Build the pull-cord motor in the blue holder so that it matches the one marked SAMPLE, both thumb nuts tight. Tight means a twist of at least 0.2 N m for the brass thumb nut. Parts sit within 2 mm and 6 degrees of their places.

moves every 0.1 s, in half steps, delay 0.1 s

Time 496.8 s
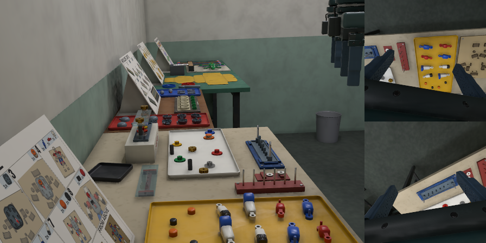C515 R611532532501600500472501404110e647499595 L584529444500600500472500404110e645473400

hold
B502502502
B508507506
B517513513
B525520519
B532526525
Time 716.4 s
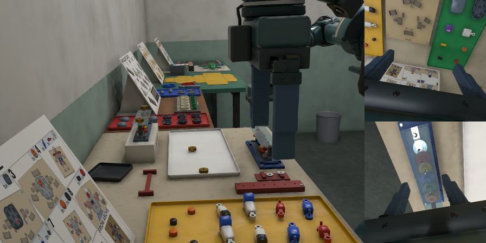C515 R562577537501600499400501499060e622511582 L524529354500600500499500400110e595473327

R504494424
R505502422
R503504422
R504506420
R502506419
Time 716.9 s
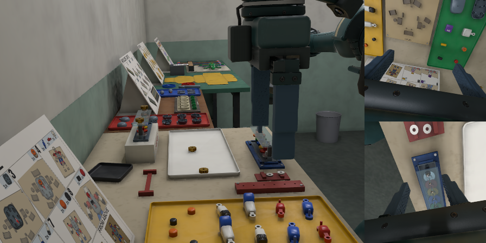C515 R563576516501600500400501499060e606520580 L524529354500600500499500400110e595473327

R503504422e413538465
R503506426
R503520439500498500500
R501536453
R499542476
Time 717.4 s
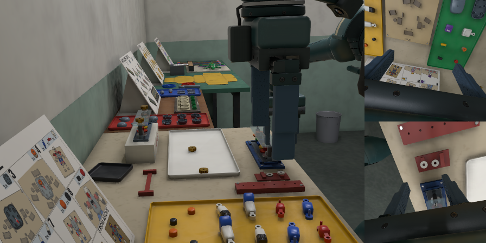C515 R564580497501600500400501499060e584531570 L524529354500600500499500400110e595473327

R498540493
R500528500
R499516502
R499508502
hold
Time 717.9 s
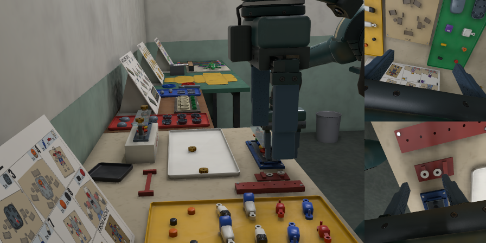C515 R564588496501600500400501499060e582536567 L524529354500600500499500400110e595473327

R500502500
R500502500
hold
hold
R502506501500500500468
R502512501
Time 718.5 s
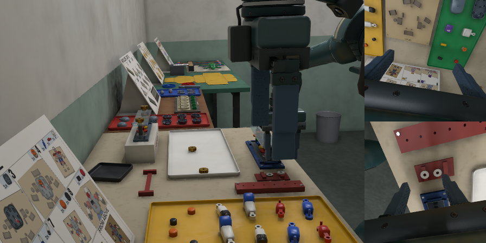C515 R564588496501600500400501499060e583536568 L524529354500600500499500400110e595473327

R500520500
R500526500
R500530500
R500532500
R500526500
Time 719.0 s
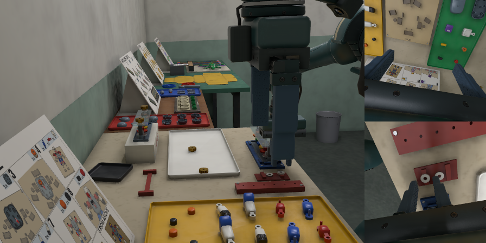C515 R564594496501600500400501499028e584538567 L524529354500600500499500400110e595473327

R501520498
R500512500
R500508500
hold
R500502500
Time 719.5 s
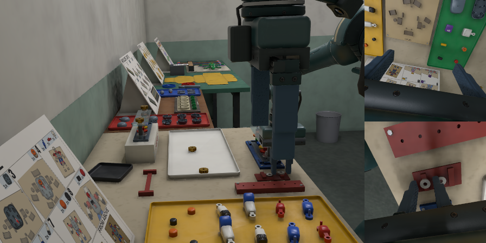C515 R564599496501600500400501499028e585540567 L524529354500600500499500400110e595473327

hold
hold
hold
R500500500500500500472
hold
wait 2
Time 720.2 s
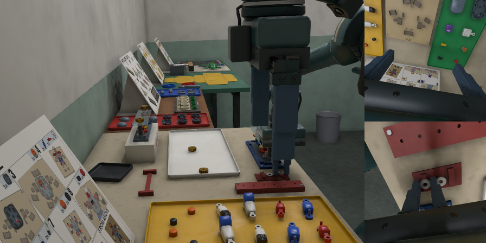C515 R564599496501600500400501499018e585540567 L524529354500600500499500400110e595473327

hold
hold
R500490500
R502476501
R500460500
R498446499
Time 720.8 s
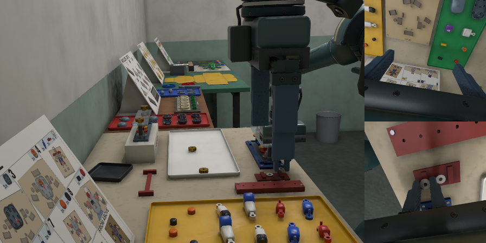C515 R564596496501600500400501499017e585539567 L524529354500600500499500400110e595473327

R500434500500500500500
R500428506
R500432522
R499442540
R498466559
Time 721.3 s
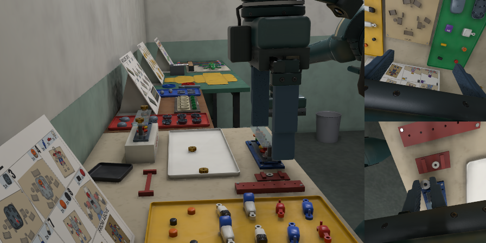C515 R564578499500600499400500499017e584532569 L524529354500600500499500400110e595473327

R499488573
R500498577
R500500577
R499500579
R497500578
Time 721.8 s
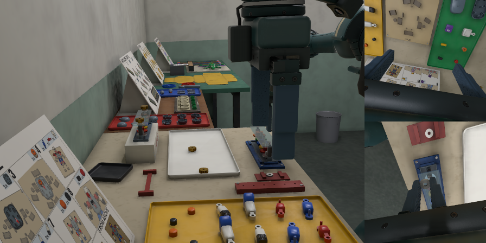C515 R563575519501600499400501499017e604520579 L524529354500600500499500400110e595473327

R496500576
R497500574
R498500577
R497500578
R498500577
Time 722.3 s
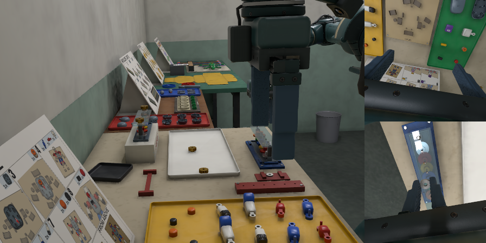C515 R562575539501600499400501499017e623510581 L524529354500600500499500400110e595473327

R496500576
R497500572
R498500566e523494496
R498504555
R498506542
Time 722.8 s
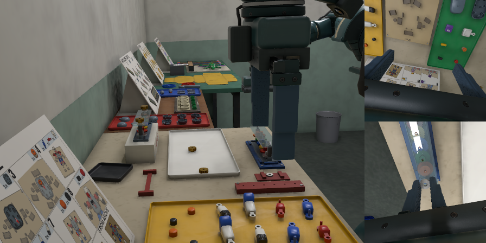C515 R561575559501600499400501499017e632505580 L524529354500600500499500400110e595473327

R499508523
R502508507
R500508500
R500506500
hold
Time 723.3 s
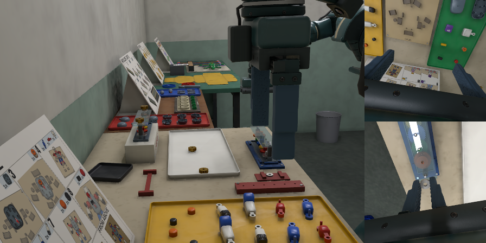C515 R561577563501600499400501498017e633504580 L524529354500600500499500400110e595473327

hold
R500500500
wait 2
R500502500
R502506501
R502510501
R501510503
R499510502
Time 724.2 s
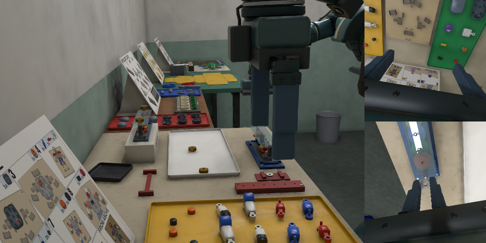C515 R561578563501600499400501499017e633504580 L524529354500600500499500400110e595473327

R500512500
R498512499
R498512499
R501510498
R501508498
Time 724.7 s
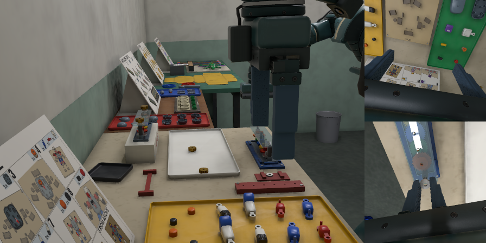C515 R561581563501600499400501499017e631505580 L524529354500600500499500400110e595473327

R500506500
R500506500
R500504500
R500504500
R500504500
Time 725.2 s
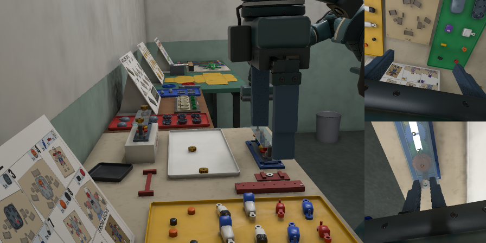C515 R561583563501600499400501499017e631505580 L524529354500600500499500400110e595473327

R500506500
R500506500
R500504500
R500504500
R500504500
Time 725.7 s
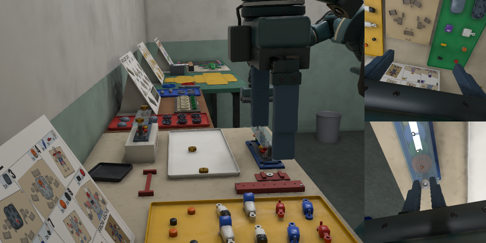C515 R561584563501600499400501499017e631505581 L524529354500600500499500400110e595473327

R500506500
hold
R500500500
hold
hold
hold
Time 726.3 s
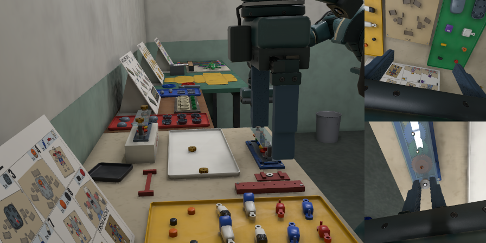C515 R561585563501600499400501499017e630505581 L524529354500600500499500400110e595473327

hold
hold
R500500500500500500515
R500500500500500500510
hold
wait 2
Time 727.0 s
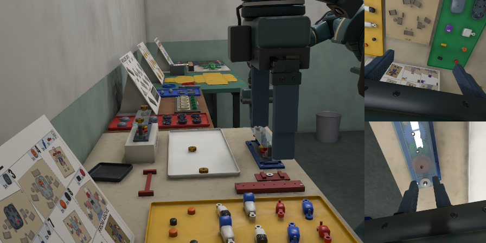C515 R561585563501600499400501499027e630505581 L524529354500600500499500400110e595473327

hold
R500492500
R500482500
R500470500
R500462496
R497460480500492500500
R497466464500484500500
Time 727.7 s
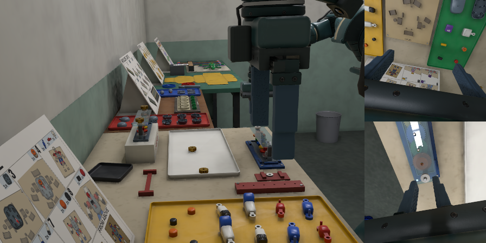C515 R561579563501600499400501499027e632504580 L524529354500600500499500400110e595473327

R496480451500476500500
R496494445500468500500
R495500442500462500500
R497502443500462500500
R497504443498462499500
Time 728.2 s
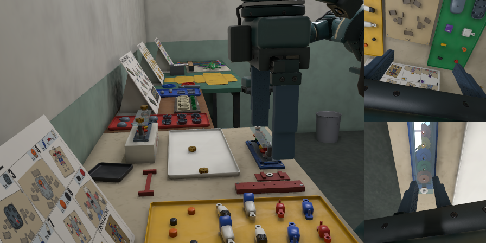C515 R560574550500600500403500474027e628507581 L524529354500600500499500400110e595473327

R497504443498462499500
R495502442500464500500
R496500440500464500500
R496498440500462500500
R495498442500462500500
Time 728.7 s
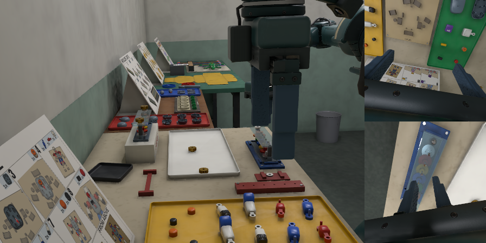C515 R559575533501600500418500442027e618513581 L524529354500600500499500400110e595473327

R495500442500462500500
R495502442500464500500
R495502442500464500500
R494502439500462500500e436528481
R494502439500462500500e434526476
